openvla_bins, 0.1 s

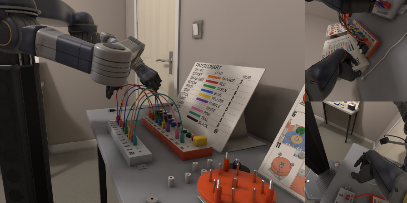R -183 -27 964, -29 95 10, -35 -20 91, 9, tips 15 30 124, 15 64 125, 6 43 74, -10 40 66, -22 40 59. L 13 -35 1067, 51 79 35, -32 -20 92, 9, tips 15 -29 125, 15 -63 125, 6 -43 74, -10 -40 66, -22 -39 59. Base. Camera 316, 0 -98 -22

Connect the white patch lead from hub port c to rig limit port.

138 138 137 123 125 140 22 128 128 128 128 128 128 128 128 128 128 128 128 128 128 128 135 136 133 132 134 118 24 128 128 128 128 128 128 128 128 128 128 128 128 128 128 128 128 128 128
